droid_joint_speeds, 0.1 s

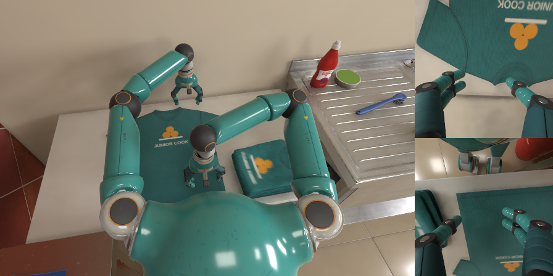R joints 129 32 -69 125 105 -90 24, 270 44 106, 0 0 -100, -16 99 0, 72, tips 0 -49 146, 12 41 147, -12 41 147. L joints 125 42 -84 53 102 -92 -41, 658 121 99, 0 0 -100, -17 98 0, 72, tips 0 49 146, 12 -40 146, -12 -40 146. Torso joints 355. Base. Camera -106 32 842, 60 0 -80, 1 -100 0

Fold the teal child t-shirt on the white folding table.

[-0.08, -0.10, -0.34, 0.08, -0.25, 0.23, 0.07, 0.53, 0.000, 0.032, 0.000, 0.000, 0.036, 0.000, 0.000, 0.036, 0.000, -0.05, -0.10, -0.29, -0.15, 0.15, 0.25, -0.11, 0.53, 0.000, -0.030, 0.000, 0.000, -0.032, 0.000, 0.000, -0.032, 0.000, 0.007, 0.000, 0.000, 0.00]
